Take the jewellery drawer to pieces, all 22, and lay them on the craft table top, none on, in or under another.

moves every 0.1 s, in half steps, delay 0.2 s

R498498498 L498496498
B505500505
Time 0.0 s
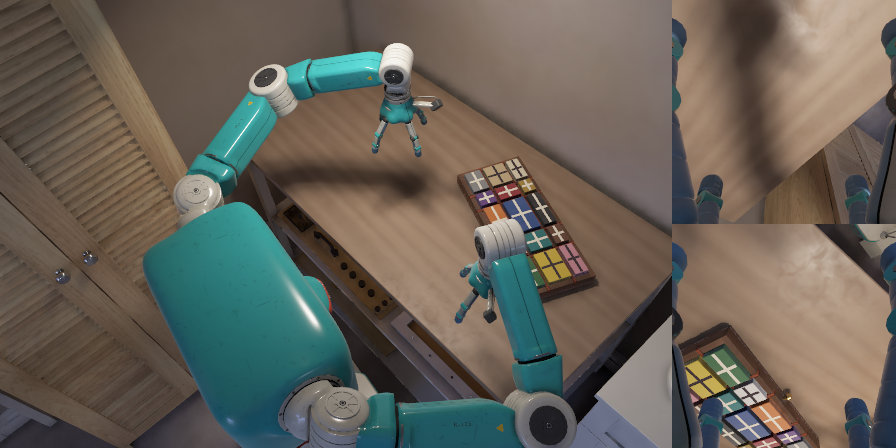C555 R545758376500600500446500584126t500427623i572500623m500572623r428500623e552734311 L507751485500600500554500416126t500573623i573500623m500427623r427500623e437713492

B518500516
R502498502 B532501529
R504500508 L504504508 B540501537
R502498506 L500502506 B538502536
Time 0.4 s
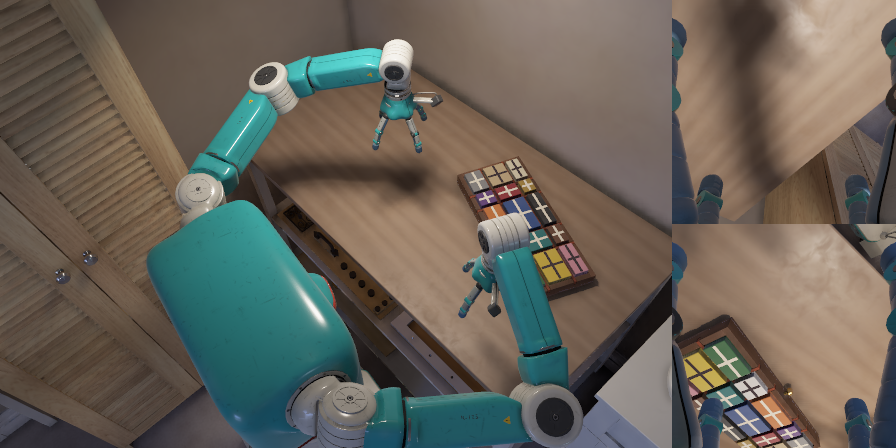C555 R548757381500600500444500583126t500427623i572500623m500572623r428500623e556734314 L508750490501600500557500418126t500573623i573500623m500427623r427500623e438713495

L496494498 B528503523
R494492492 L494492494
hold
R496496490
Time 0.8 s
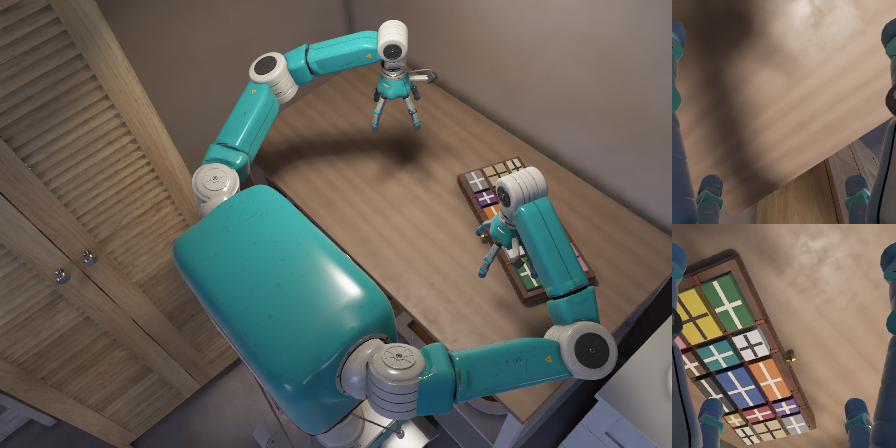C555 R558758403500600499435500576126t500427623i572500623m500572623r428500623e574734338 L507752506500600500565500424126t500573623i573500623m500427623r427500623e435713503

hold
L502502506
hold
hold
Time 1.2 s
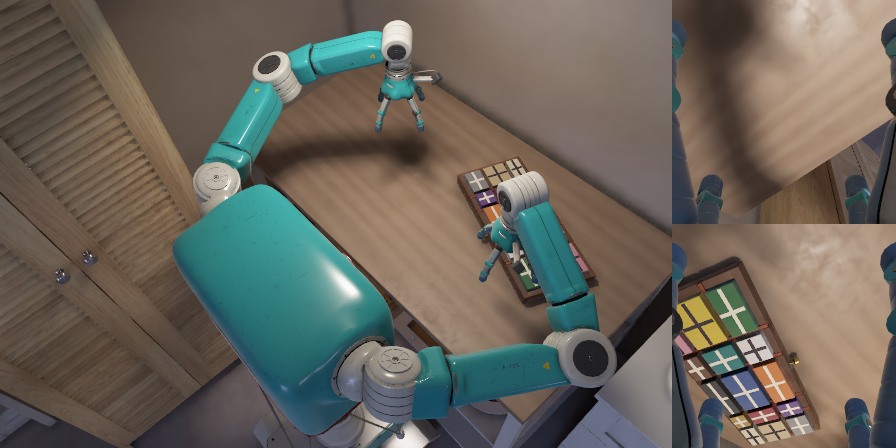C555 R558758400500600500437500577126t500427623i572500623m500572623r428500623e573734336 L509751505500600500564500423126t500573623i573500623m500427623r427500623e438713503

hold
hold
hold
B500500500
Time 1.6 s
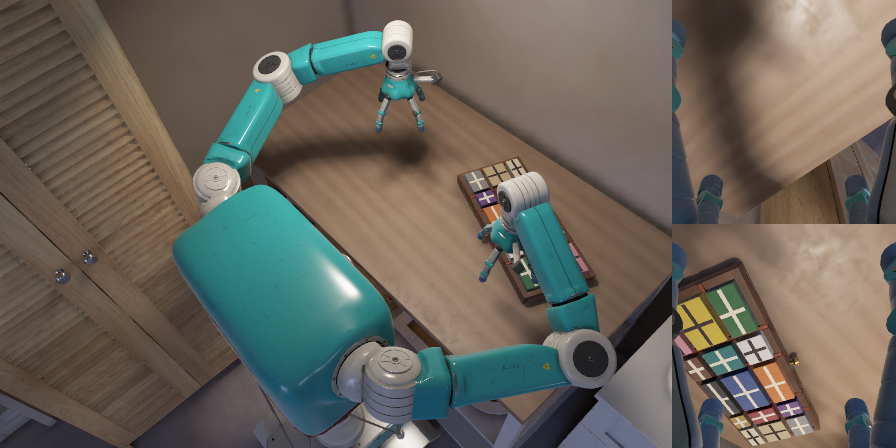C555 R558758400500600500437500577126t500427623i572500623m500572623r428500623e573734336 L509751504500600500564500423126t500573623i573500623m500427623r427500623e439713503

Li504500498r496500498
Li512500494r488500494
Li515500492r485500492
Li516500491r484500491
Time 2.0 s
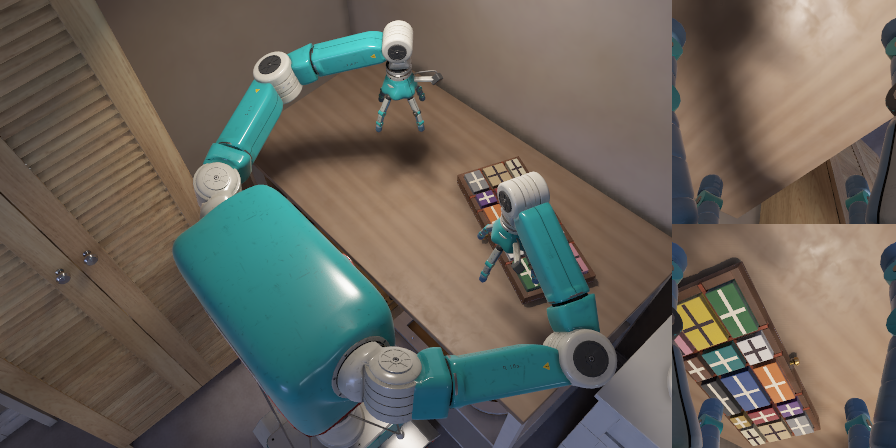C555 R558758400500600500437500577126t500427623i572500623m500572623r428500623e573734336 L509751504500600500564500423126t500573623i574500622m500427623r426500622e439713503

Li513500491r487500491
Li510500492r490500492
hold
hold
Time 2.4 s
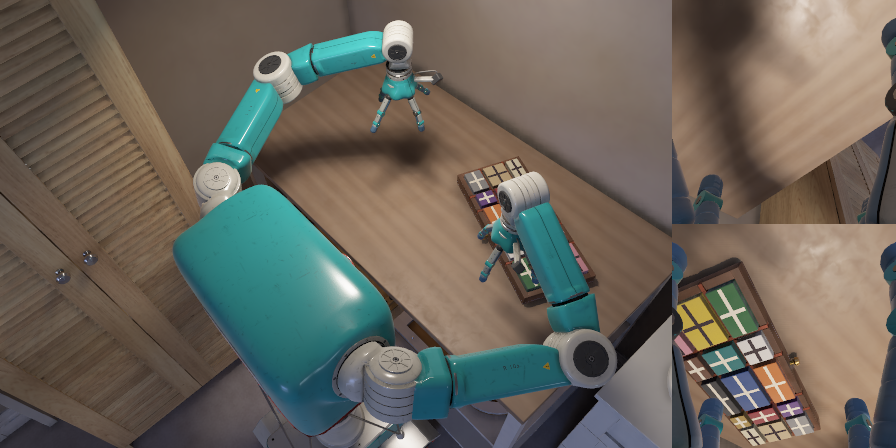C555 R558758400500600500437500577126t500427623i572500623m500572623r428500623e573734336 L509751504500600500564500423126t500573623i592500612m500427623r408500612e439713503

hold
Ri505500498r495500498
Ri512500494r488500494
Ri517500491r483500491
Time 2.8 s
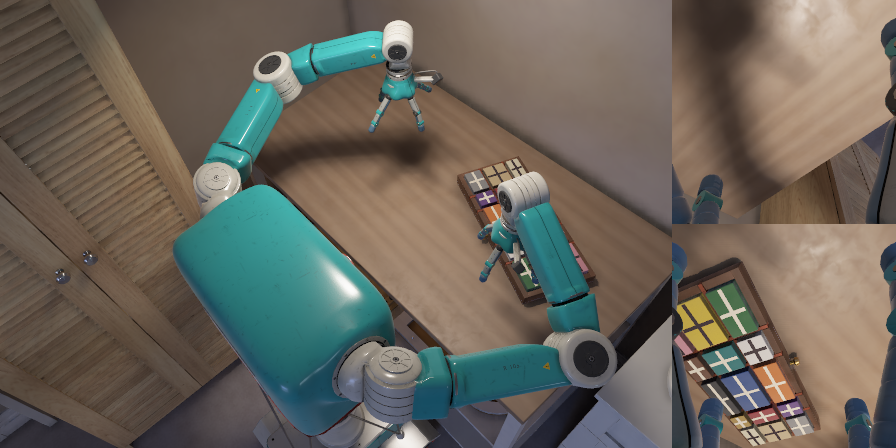C555 R558758400500600500437500577126t500427623i572500623m500572623r428500623e573734336 L509751504500600500564500423126t500573623i596500608m500427623r404500608e439713503

Ri513500493r487500493
Ri511500492r489500492
hold
Ri506500495r494500495
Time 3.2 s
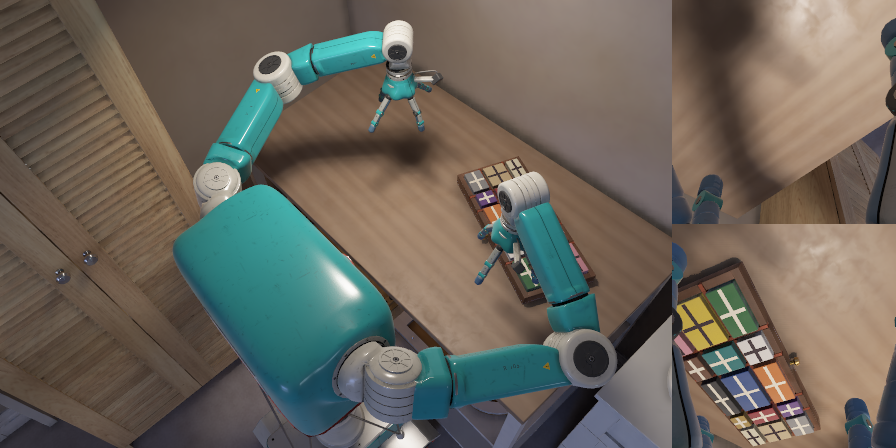C555 R558758400500600500437500577126t500427623i588500615m500572623r412500615e573734336 L509751504500600500564500423126t500573623i596500608m500427623r404500608e439713503

Ri506500495r494500495
R498498498500502500500t500505500m500495500
R500500500500508500500t500512500i502500498m500488500r498500498
R504504502500516500500t500512500e504488490
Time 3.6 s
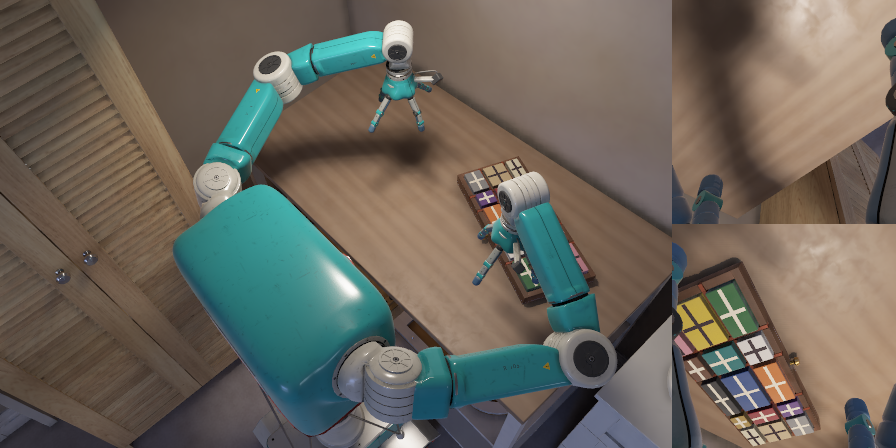C555 R558758400500600500437500578126t500427623i595500610m500572623r405500610e573734336 L509751504500600500564500423126t500573623i596500608m500427623r404500608e439713503

R510510504500528500500t500510499m500490499e505476484
R514514507502544500500t500507500m500490500e505464484
R518518509500560500500t500505500m500490500e505452482
R523522511500570500500t500505500m500495500e503460488
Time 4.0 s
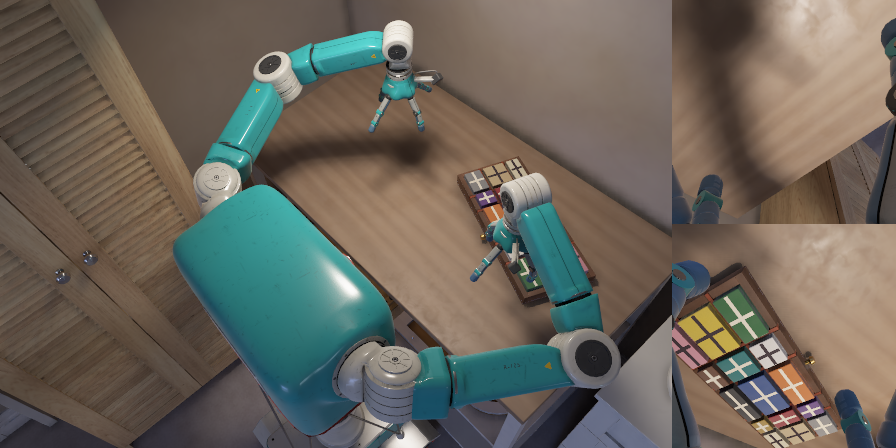C555 R560760401500600500451500587104t500441623i596500609m500559623r404500609e574731334 L509751504500600500564500423126t500573623i596500608m500427623r404500608e439713503

R525524513500574500500t500506500m500496500e500488500
R525524513500574500500t500499500m500495500e498510508
R523522513502574498500t500509500i497500503m500479498r503500503e498514508
R523526511500576498500t500502500i501500500m500499500r499500500e498516508
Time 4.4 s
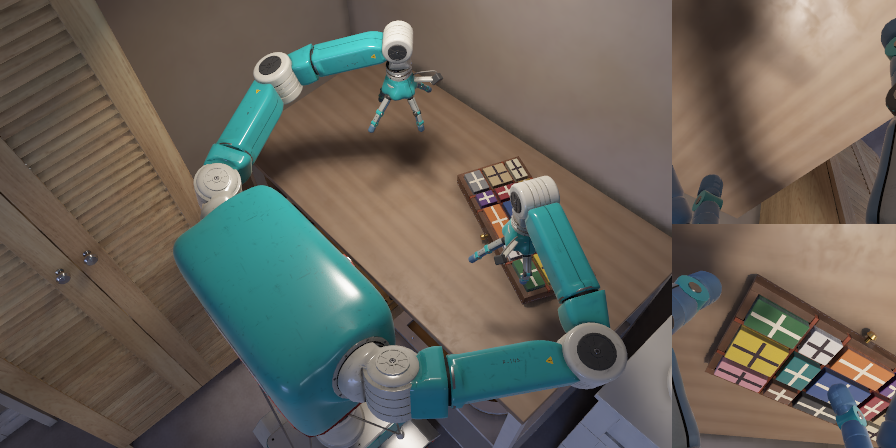C555 R566765403500600500502500600091t500448623i596500608m500552623r404500608e574724332 L509751504500600500564500423126t500573623i596500608m500427623r404500608e439714503

R525524513500576500500t500505500i500500501m500496500r500500501e498512510
R525524513502574500500t500499500i501500499m500510501r499500499e498512510
R525524511502574500500t500499500m500506500e498514508
R525524511500574500500
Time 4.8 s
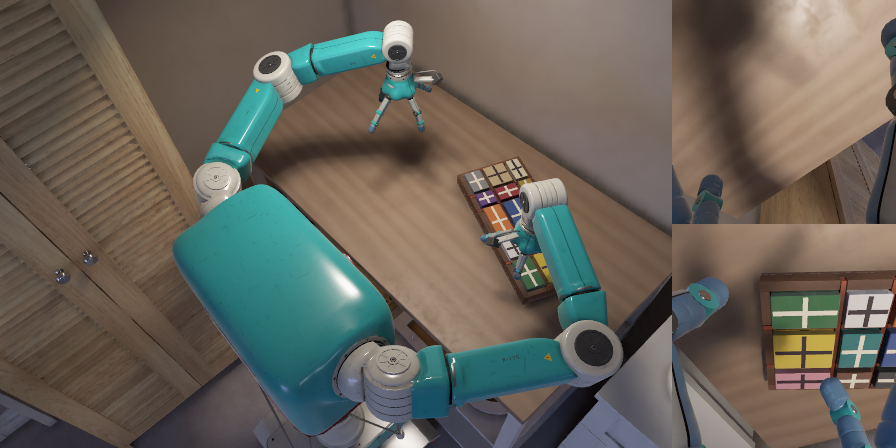C555 R571771406500600500556500583079t500451623i596500609m500544623r404500609e574727334 L509751504500600500563500423126t500573623i596500608m500427623r404500608e438713503

R525524513500574500500
R525524513500576498500
R523522511500574498500
R523524511500574500500
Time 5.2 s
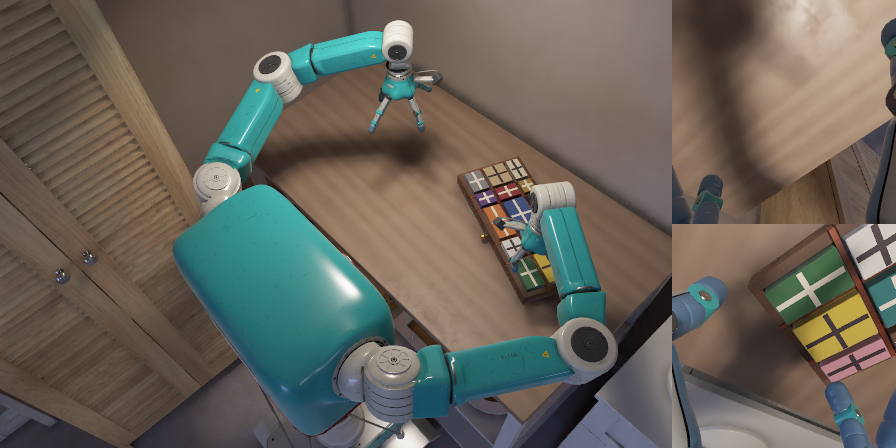C555 R577777409500600500592500539086t500450623i596500608m500550623r404500608e573730337 L509751504500600500563500423126t500573623i596500608m500427623r404500608e439713503

R523524513502574500500
R523524513502574498500
R525522513500576498500e495508516
R523522513500576500500
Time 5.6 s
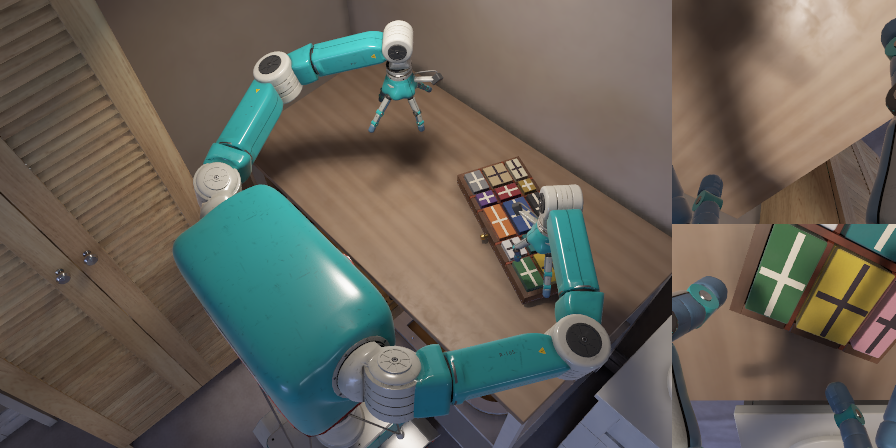C555 R582783412500600500599500483086t500450623i596500608m500550623r404500608e572734340 L509751504500600500564500423126t500573623i596500608m500427623r404500608e438713503

R523522511500574500500
R525524511500572500500
R523524511500568498500
R519522511500562498500
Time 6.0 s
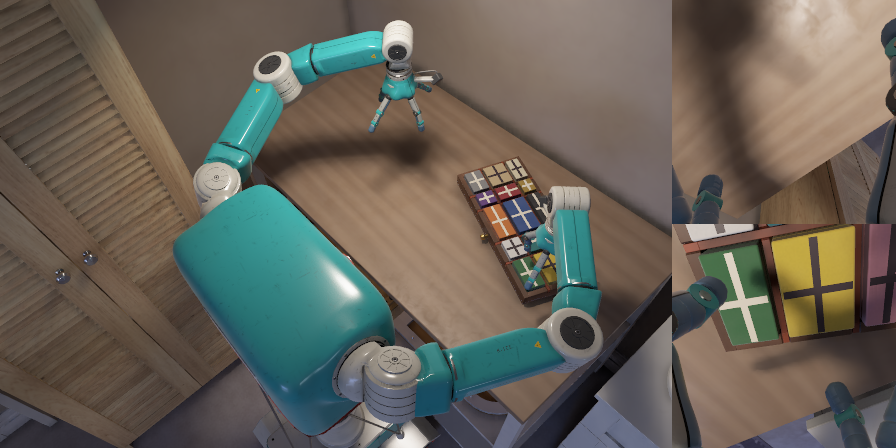C555 R588789415499600499573500432086t500450623i596500608m500550623r404500608e571737344 L509751504500600500564500423126t500573623i596500608m500427623r404500608e438713503

R516518507502552500500
R512518505502540500500
R508526504500526500500
R504530502500514498500
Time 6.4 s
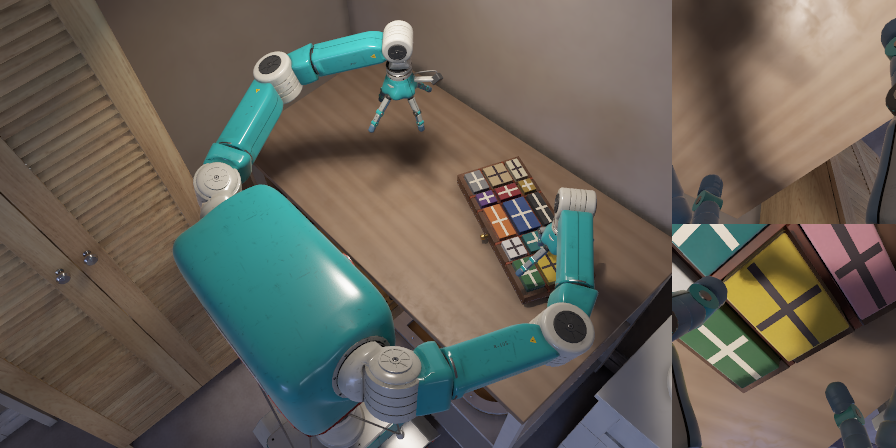C555 R593794417499600500537500407086t500450623i596500608m500550623r404500608e569740348 L509751504500600500564500423126t500573623i596500608m500427623r404500608e438713503

R500516500500506498500
R498502498
hold
hold
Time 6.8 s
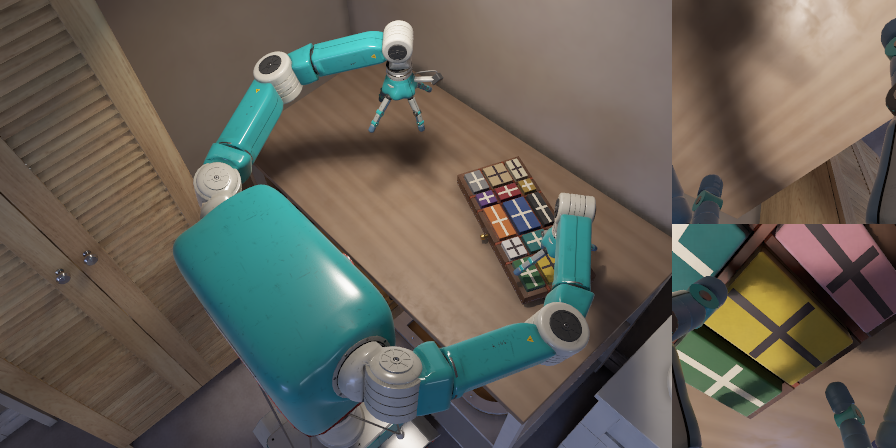C555 R593799418500600500527500404086t500450623i596500608m500550623r404500608e568743350 L509751504500600500564500423126t500573623i596500608m500427623r404500608e438713503

hold
hold
R498494498
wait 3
R498504498
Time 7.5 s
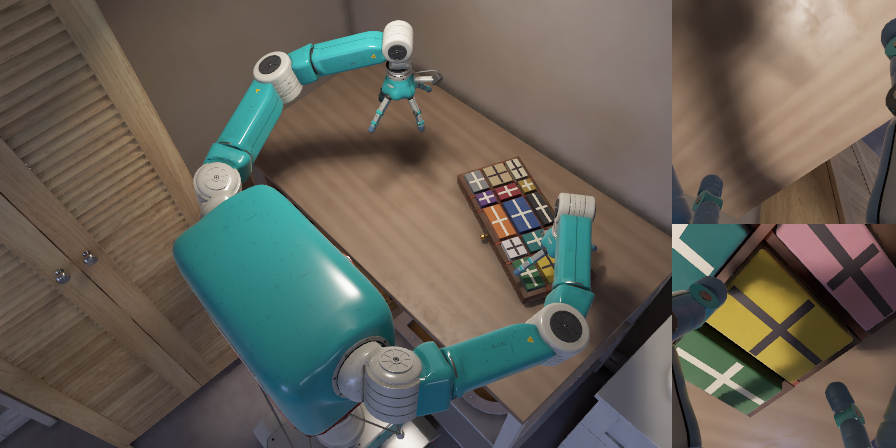C555 R593799417500600500528500404086t500450623i596500608m500550623r404500608e568743350 L509751504500600500564500423126t500573623i596500608m500427623r404500608e439713503

R500514498
R500518498
R498516498
R498512496
R500514496
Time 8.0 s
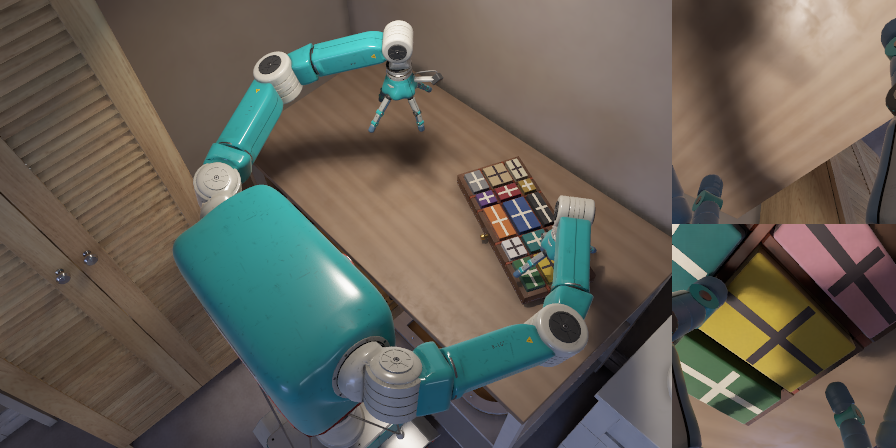C555 R593802417500600500528500404086t500450623i596500608m500550623r404500608e568744350 L509751504500600500564500423126t500573623i596500608m500427623r404500608e439713503

hold
hold
hold
R500494498t500501500m500495500
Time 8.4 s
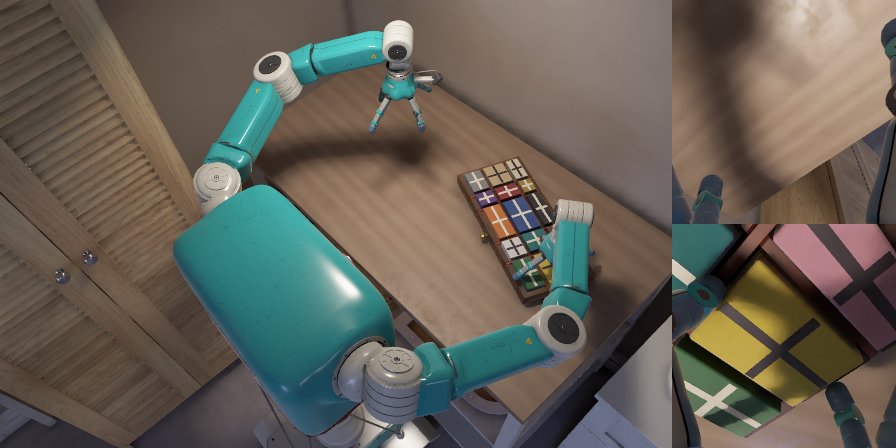C555 R593804417500600500528500404087t500449623i596500608m500550623r404500608e567745350 L509751504500600500564500423126t500573623i596500608m500427623r404500608e439713503

R500492498
R500492498
Rt500501500m500495500
Rm500495500
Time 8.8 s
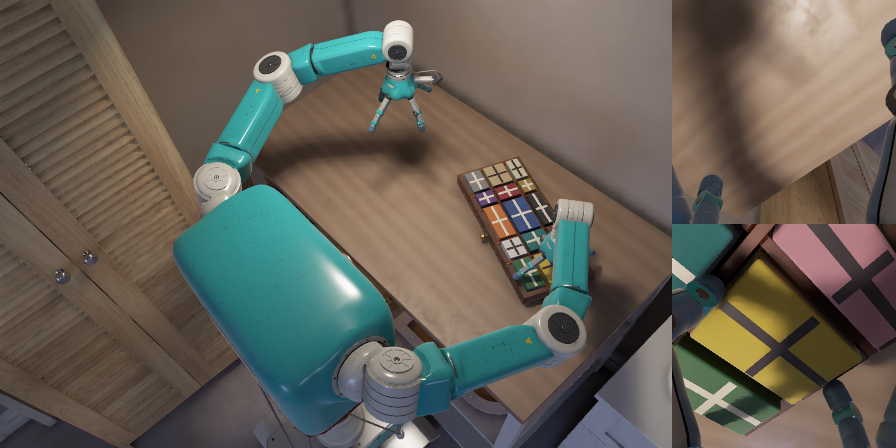C555 R593804417500600500528500404084t500449623i596500608m500546623r404500608e567745350 L509751504500600500564500423126t500573623i596500608m500427623r404500608e439713503

Rt500501500m500495500
Rm500495500
Rm500495500
R498496498t500509499i499500501m500490498r501500501
R494496498500494500500t500521498i496500504m500475493r504500504
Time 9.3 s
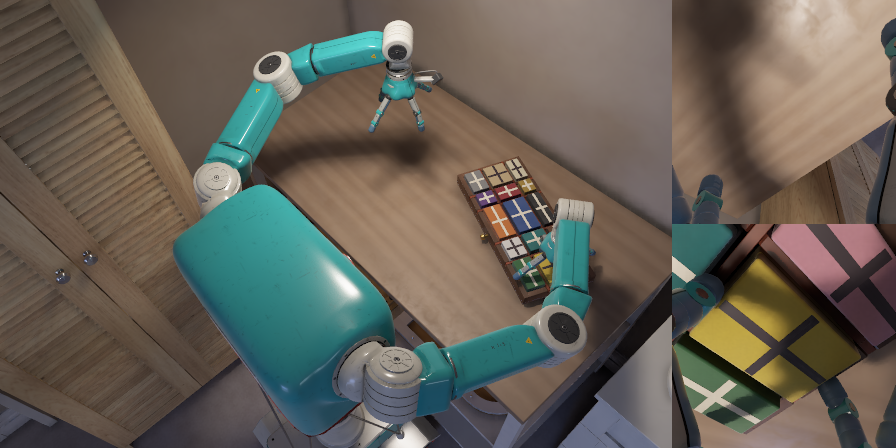C555 R594804417500600499528500404080t500448623i596500608m500541623r404500608e568745350 L509751504500600500564500423126t500573623i596500608m500427623r404500608e439713503

R486496499500486500500t500531494i495500504m500463485r505500504
R470496499500478500500t500532493i495500504m500461483r505500504
R454498500500472500500t500533492i495500504m500459482r505500504
R444498501500468502500i495500504r505500504
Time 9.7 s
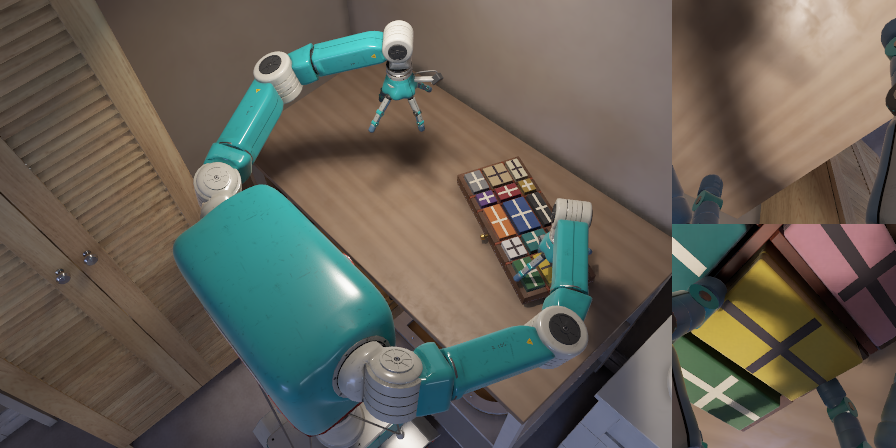C555 R592803417500600500534499406076t500451623i593500612m500540623r407500612e568745349 L509751504500600500564500423126t500573623i596500608m500427623r404500608e439713503

R440498501500464502500i495500504r505500504
R442498501500466502500i494500504r506500504
R444498503500470502500
R442498505500472502500
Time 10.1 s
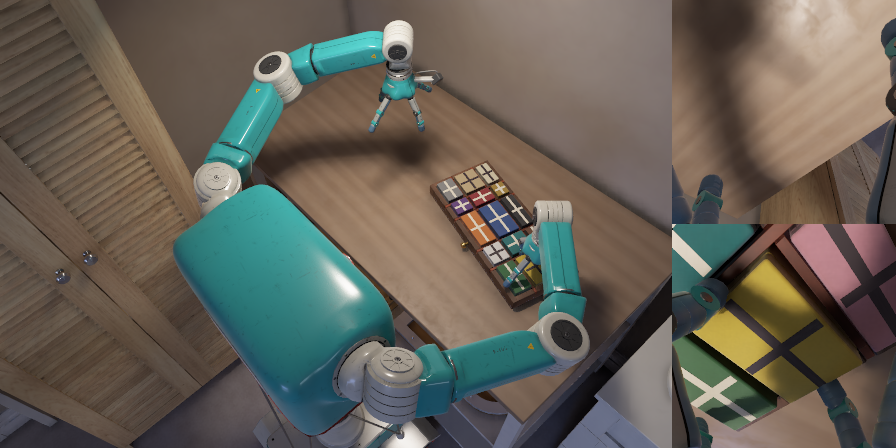C555 R582803417501600499551499414075t500452623i588500616m500540623r412500616e568746347 L509751504500600500563500423126t500573623i596500608m500427623r404500608e438713503

R438498507502474502500i496500502r504500502
R438498507502474502500
R442498507500474502500i496500502r505500503
R456498504500478502500i496500502r506500503
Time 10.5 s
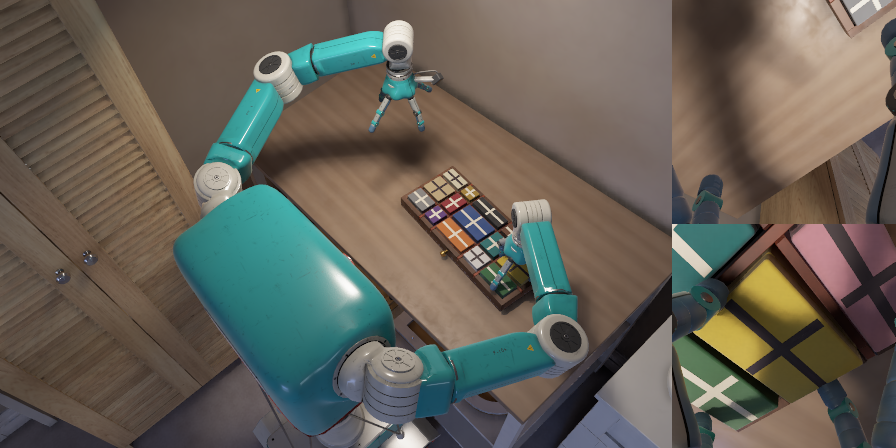C555 R572803419501600500563499422075t500452623i582500619m500540623r416500618e568748346 L509751504500600500564500423126t500573623i596500608m500427623r404500608e438713503

R470498503500484502500
R482498501500488502500i496500502r505500503
hold
R488498501
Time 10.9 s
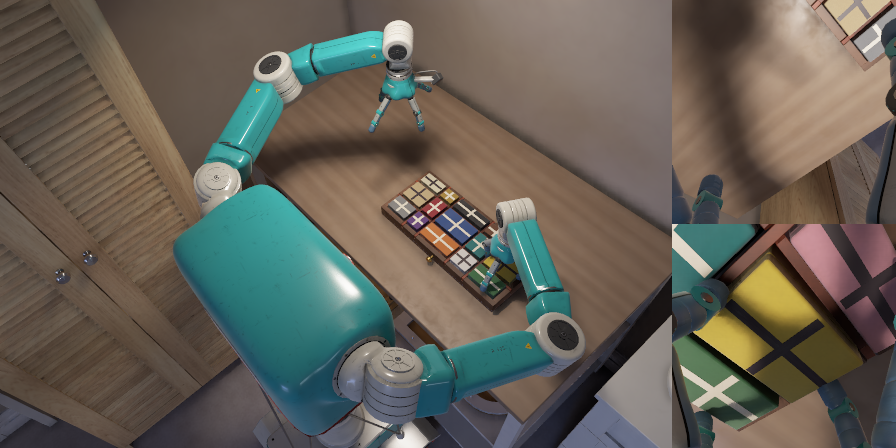C555 R565803419501600499570499429075t500452623i580500620m500541623r417500618e567749347 L509751504500600500564500423126t500573623i596500608m500427623r404500608e438713503

hold
R490498500502496502500t500528494m500461485r504500502 L498498498t500496500m500504500
R496498500502508502500t500524496m500466488 L498504494t500488500m500512500
R502494502500518502500t500521497m500470491 L500514490t500488500m500512500
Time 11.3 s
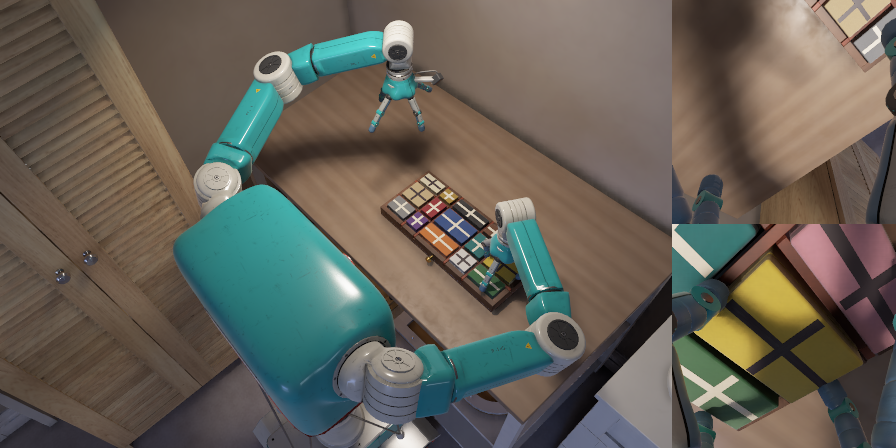C555 R565803420501600499570499429075t500452623i579500620m500541623r417500618e567749347 L509751504500600500564500423126t500573623i596500608m500427623r404500608e438713503

R504488502500514502500t500519497i497500501m500473492r505500503 L503528484t500490500m500511500
R502478500t500518498m500475493r505500503 L509542478t500493500m500511500
R500458498t500517498i498500501m500476494r504500502e508476500 L510554467t500494500m500511500
R500442498t500516498m500477494e510466500 L510560459t500495500m500511500
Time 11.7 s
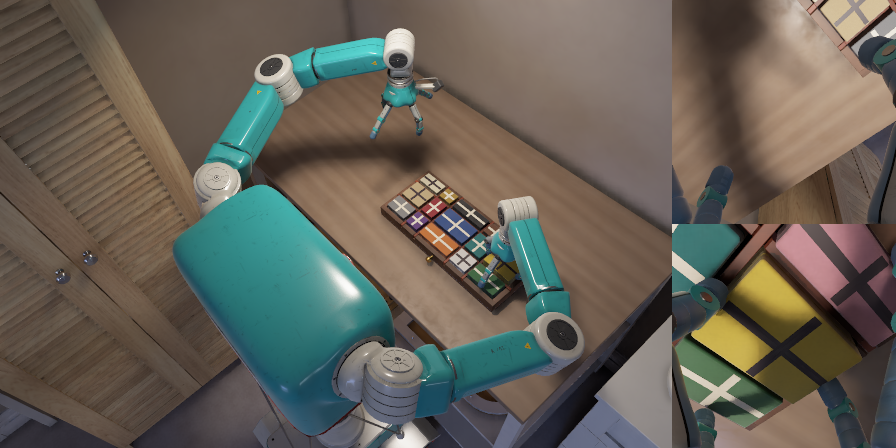C555 R566802420500600499562500422076t500451623i576500621m500541623r420500620e567749348 L510756502500600500564500423105t500559623i596500608m500441623r404500608e439715503

R502444494m500478495 L512564457t500495500m500511500
R505456488t500515499r501500500 L514568459t500494500m500504500
R517470473m500479495r502500501 L512568459t500492500m500505500
R530484455 L510566457500502500500t500492500m500504500
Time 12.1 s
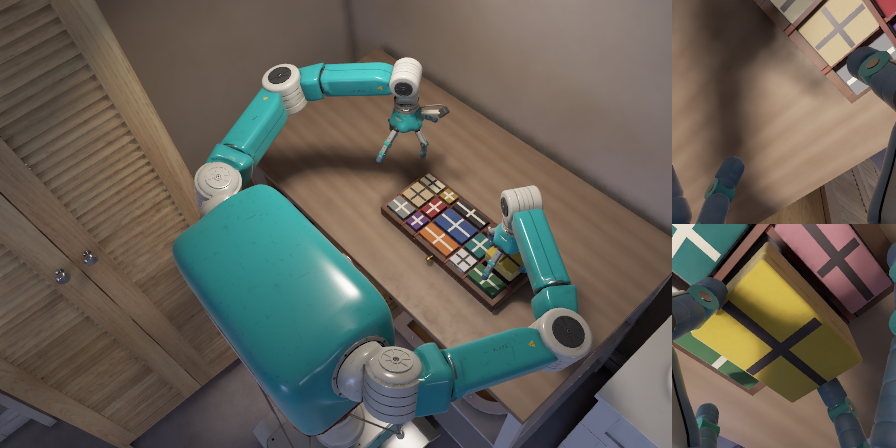C555 R566792419500600500563500422076t500451623i575500622m500541623r423500621e569743347 L513771494500600500564500423086t500553624i596500608m500453623r404500608e441722503

R543494434m500480495 L510564459t500503500m500502500
R552496421t500515498 L512560463t500500499i498500502m500508499r502500502
R554496417 L511552471t500498500i500500501m500501500r500500501
R552496421500498500500 L507542478t500496500
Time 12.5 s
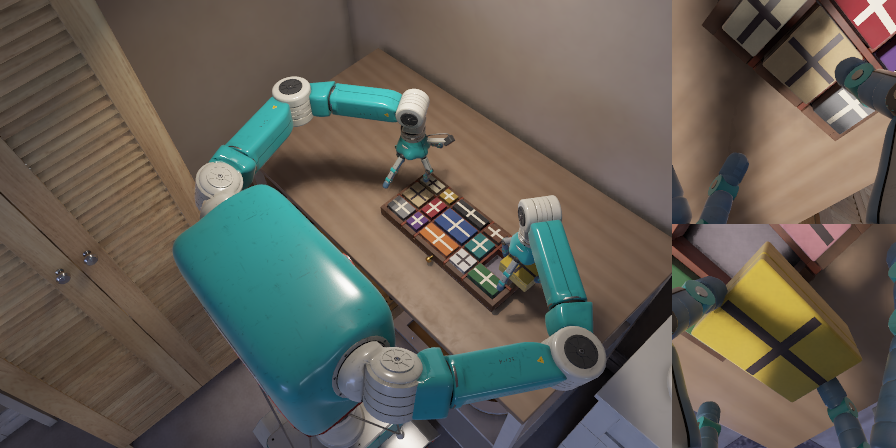C555 R574789408500600500563500422077t500451623i575500622m500541623r424500622e572741338 L515786485500600500563500422078t500548624i596500608m500457624r404500608e445730501

R545502434 L503544484t500495500m500498500
R536510448 L502544490m500504499
R524524463 L500528496t500494499i499500501m500511498r501500501
R515536477e497508480 Lt500499500i502500498m500499500r498500498
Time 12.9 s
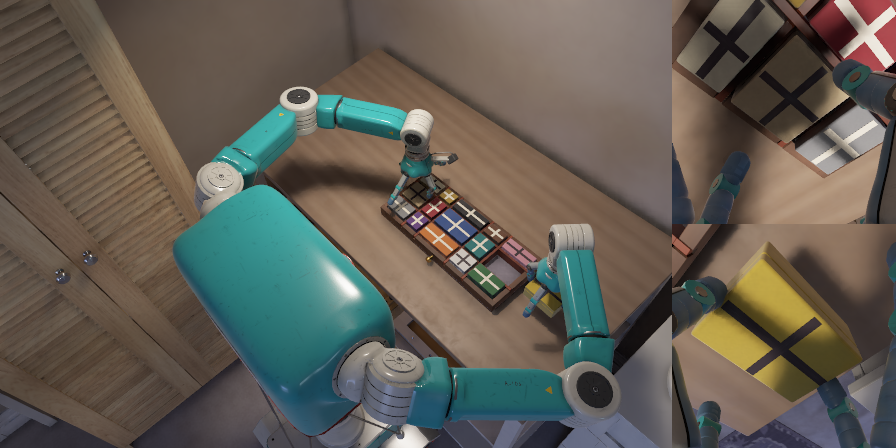C555 R585790392500600500563500423077t500451623i575500622m500541623r425500622e573740322 L517797480500600500563500422072t500544623i595500610m500458623r405500610e447736498

R505550488
R500556496
R498546498
R498528498
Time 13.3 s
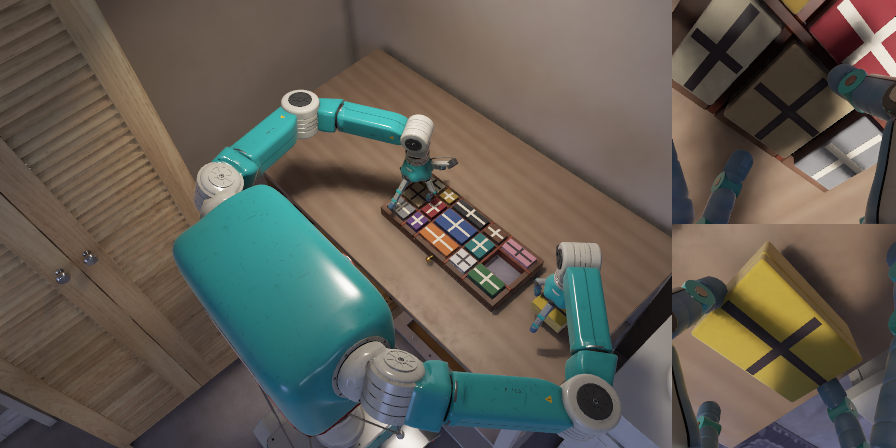C555 R588799387500600500563500423077t500451623i575500622m500541623r425500622e572742317 L517799480500600500563500422068t500542623i595500610m500460623r405500610e448738498

R498512498
hold
hold
hold
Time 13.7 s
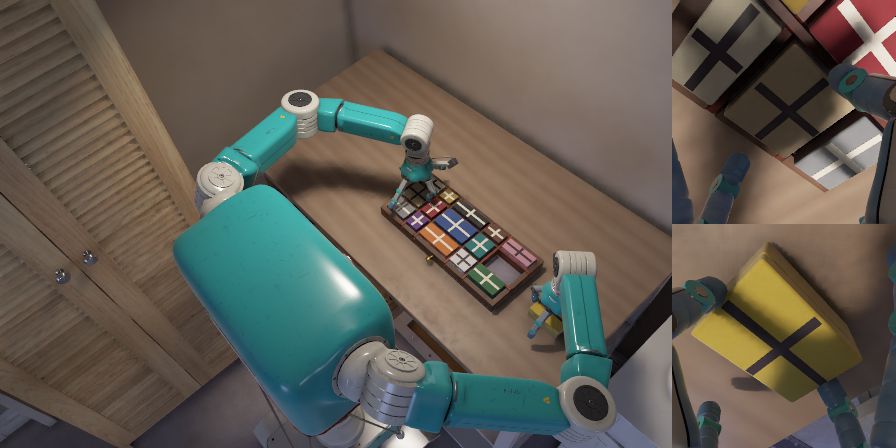C555 R588805387500600500563500423077t500451623i575500622m500541623r425500622e571746317 L517799480500600500563500422070t500542623i594500610m500458623r406500610e448738498

hold
hold
L498494498
hold
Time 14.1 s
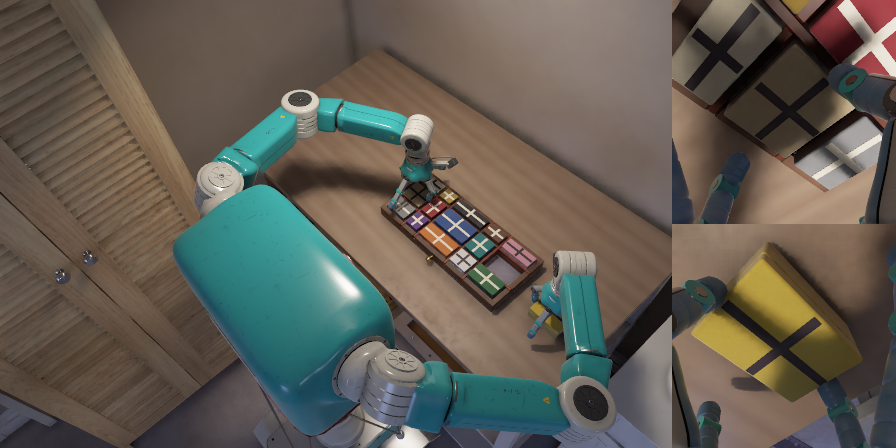C555 R588805387500600500563500423077t500451623i575500622m500541623r425500622e571746317 L517799480500600500563500422071t500542623i594500610m500458623r406500610e448738498

hold
hold
R500498500t500507500m500490499 L494506498
Rt500501500m500499500 L492516498500500498500
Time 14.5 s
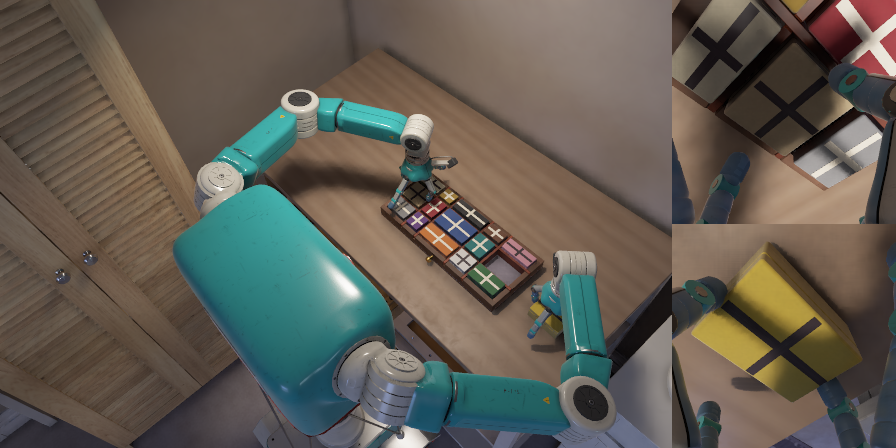C555 R588805387500600500563500423077t500451623i575500622m500541623r425500622e571746317 L517799480500600500563500422071t500542623i594500610m500458623r406500610e448738498

Rt500499500m500501500 L494518500
R498492498t500497500m500503500 L496516500
R498476498t500496501m500503500 L498514500
R498460500m500503500 L498514500
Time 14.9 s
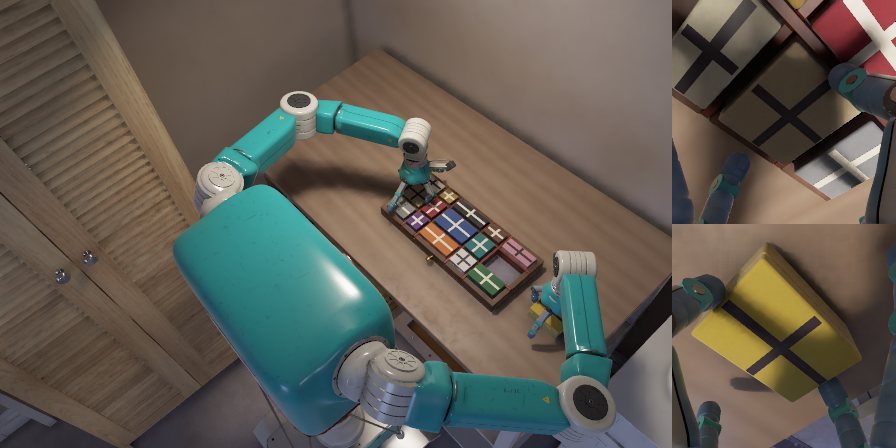C555 R588805388500600500563500423080t500449623i575500622m500542623r425500622e571746317 L516802480501600500563499422071t500542623i594500610m500458623r406500610e446740498

R498452500t500497500i507500496m500507500r493500496
R498454498i512500494m500509500r488500494
R498470498t500500499i516500490r484500490
Rt500502499i512500492r487500491
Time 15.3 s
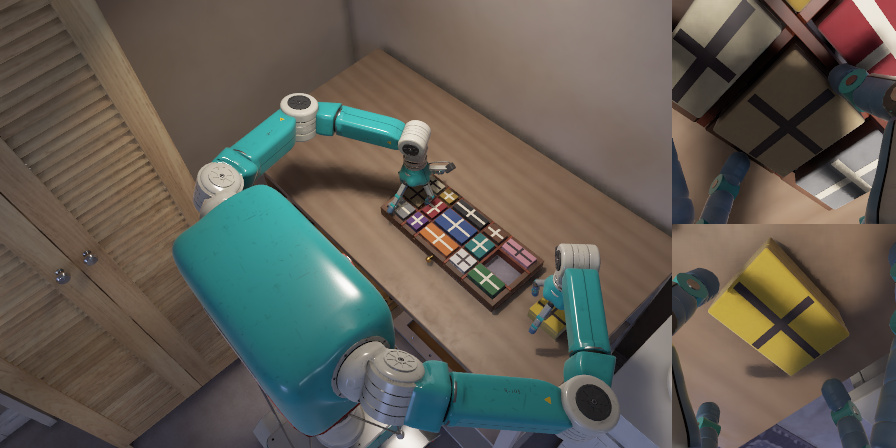C555 R588797387500600500563500423089t500445624i578500621m500547624r422500621e572743317 L516804480501600500563499422070t500542623i594500610m500458623r406500610e446741498

Ri509500493r492500493
Ri508500493r492500494
Ri507500494 Li502500498m500504500r498500498
Ri503500497 L498498500m500505500
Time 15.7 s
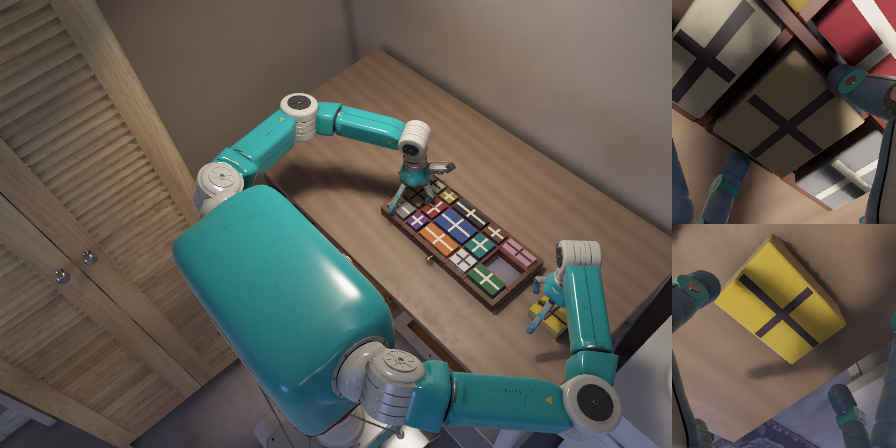C555 R587795387500600500563500423093t500446623i591500613m500553623r410500614e573742317 L516804480501600499563499422070t500542623i594500610m500458623r406500610e446741498

Ri503500497 L498494500
Ri503500497 Lt500497500i502500498m500503500r498500498
Ri503500497 L498496498t500493499i501500499m500508498r499500499
Lt500488498i498500502m500513497r502500502
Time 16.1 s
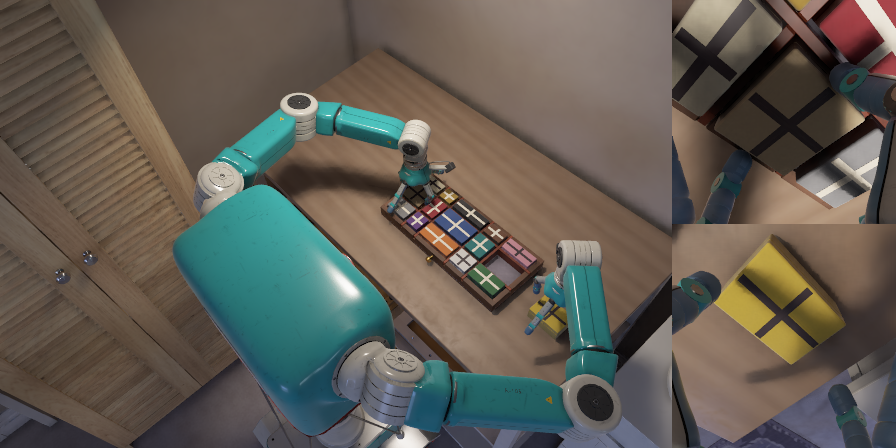C555 R588795387500600500563500423093t500447623i593500612m500553623r404500609e573742317 L516804480501600500563499422068t500543623i594500611m500461623r406500611e446741498

Lt500487497i495500504m500515496r505500504
Lt500485497i494500504m500515496r506500504
Lt500485497i494500504r506500504
Rt500504500m500497500 L498494500i495500504r505500504
